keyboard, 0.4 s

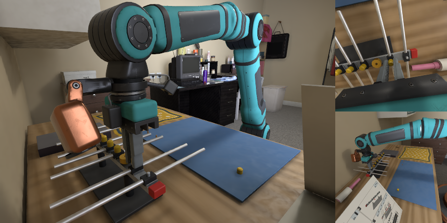R -71 182 310, 0 100 0, 66 0 -75, 14. Base. Camera 303, -1 27 96, 100 3 0

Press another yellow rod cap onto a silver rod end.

> a1 f3 x14
